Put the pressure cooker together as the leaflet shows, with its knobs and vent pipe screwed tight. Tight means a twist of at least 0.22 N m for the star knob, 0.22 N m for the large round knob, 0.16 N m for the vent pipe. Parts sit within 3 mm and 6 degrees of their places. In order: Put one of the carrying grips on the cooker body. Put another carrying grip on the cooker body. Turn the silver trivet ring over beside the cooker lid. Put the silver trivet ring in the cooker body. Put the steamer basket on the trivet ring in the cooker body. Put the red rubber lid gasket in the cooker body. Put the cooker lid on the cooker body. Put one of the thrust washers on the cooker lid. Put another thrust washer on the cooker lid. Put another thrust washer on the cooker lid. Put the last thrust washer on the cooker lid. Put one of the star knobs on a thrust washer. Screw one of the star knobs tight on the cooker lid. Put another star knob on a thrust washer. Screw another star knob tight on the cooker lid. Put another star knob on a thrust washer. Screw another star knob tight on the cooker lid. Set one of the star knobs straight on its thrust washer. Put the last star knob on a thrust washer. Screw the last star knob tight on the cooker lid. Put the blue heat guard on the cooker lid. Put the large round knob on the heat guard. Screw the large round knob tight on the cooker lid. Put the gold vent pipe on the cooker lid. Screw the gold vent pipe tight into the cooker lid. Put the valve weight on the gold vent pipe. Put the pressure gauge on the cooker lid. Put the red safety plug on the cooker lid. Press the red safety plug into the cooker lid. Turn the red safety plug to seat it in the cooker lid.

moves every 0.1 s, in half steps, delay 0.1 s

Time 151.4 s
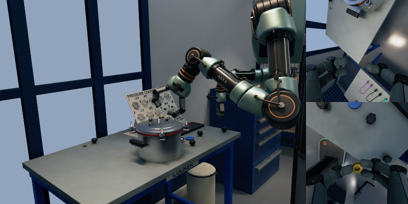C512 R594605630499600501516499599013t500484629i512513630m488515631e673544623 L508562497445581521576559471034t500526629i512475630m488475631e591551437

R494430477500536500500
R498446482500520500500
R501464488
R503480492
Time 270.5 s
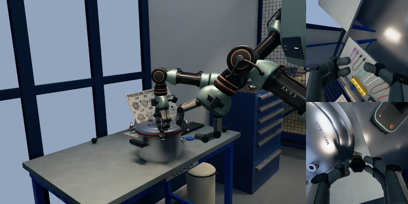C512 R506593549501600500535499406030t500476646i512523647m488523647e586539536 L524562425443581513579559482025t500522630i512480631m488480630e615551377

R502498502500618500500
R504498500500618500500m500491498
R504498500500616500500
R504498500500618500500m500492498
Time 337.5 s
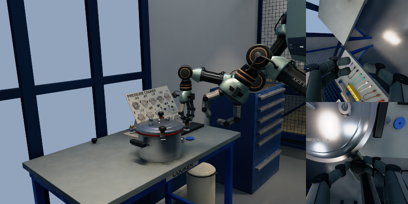C512 R538594578500600501570499571027t500478645i512522646m488523647e616547567 L546562458443581513579559483025t500522630i512480631m488480630e638551411

R504496500500610500500
R504496500500570500500
R502498500500528500500
hold
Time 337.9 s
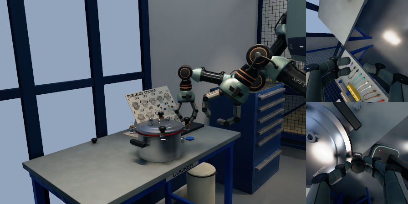C512 R538594579501600501600499508027t500478645i512522646m488523647e616547567 L546562459443581513579559483025t500522630i512480631m488480630e638551411

hold
R502496498500498500500t500507498i500494498m500494498
R502496498500496500500t500502499i500498499m500498499
R502498498500494502500t500499500i500501500m500501500
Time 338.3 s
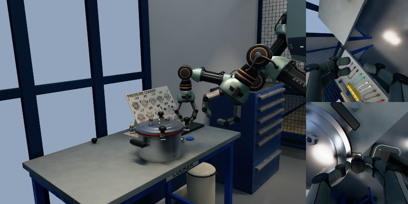C512 R538594579501600501600499506027t500478645i512522646m488523647e616547567 L546562458443581513579559483025t500522630i512480631m488480630e638551411

R504498498500486502500t500498500i500502500m500502500
R504498498500450500500t500497500i500503500m500503500
R504498498500408500500t500496500i500504500m500504500
R502498500500388500500t500495500i500504500
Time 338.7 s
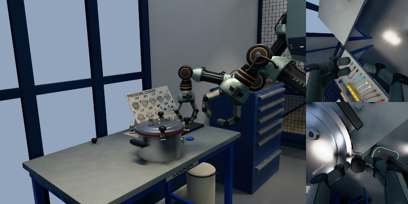C512 R538594578501600501597499523032t500475645i512524647m488525647e616547567 L546562458443581513579559483025t500522630i512480631m488480630e638551412

R504498500500382500500
R504498500500382500500m500501500
R504498500500384500500
R504498500500382500500
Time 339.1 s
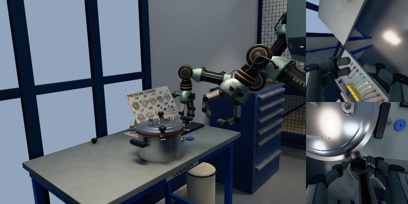C512 R539594578500600501549499587040t500471645i512528647m488528647e616547566 L546562458443581513579559483025t500522630i512480631m488480630e638551412

R504496500500384500500
R504498500500384500500
R502498502500384500500
R502498502500382500500
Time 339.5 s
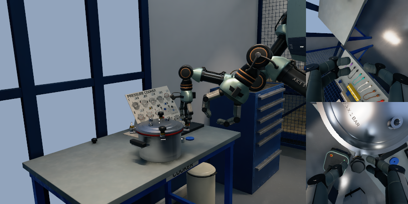C512 R540594578499600501467499594041t500470645i512528647m488528647e617547566 L546562458443581513579559483025t500522630i512480631m488480630e638551412

R504498502500384500500
R504498502498384500500
R504500502498382500500
R502498502500382500500
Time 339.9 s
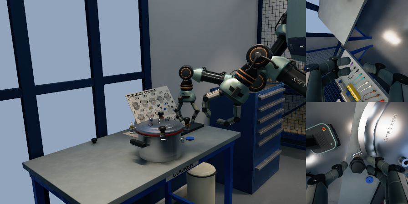C512 R540594579499600499407499538041t500470645i512528647m488528647e617548566 L546562458443581513579559483025t500522630i512480631m488480630e638551412

R502498502500382500500
R502498502500382500500
R504498504500382500500
R502498502500384500500
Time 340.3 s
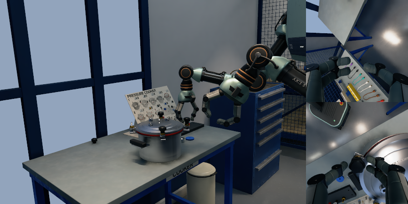C512 R539594580500600499411499455041t500470645i512528647m488528647e617548567 L546562458443581513579559483025t500522630i512480631m488480630e638551412

R502498502500382500500
R500498502500382500500
R500498502500382500500
R500498500500384500500
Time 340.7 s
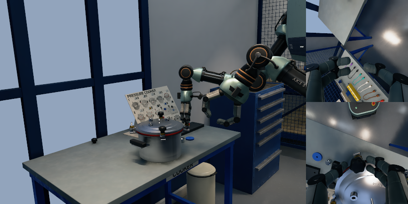C512 R539594581501600499475499403041t500470645i512528647m488528647e617547567 L546562458443581513579559483025t500522630i512480631m488480630e638551412

R502498500500382500500
R502498500500382500500
R502498500498388500500
R502498500498430500500
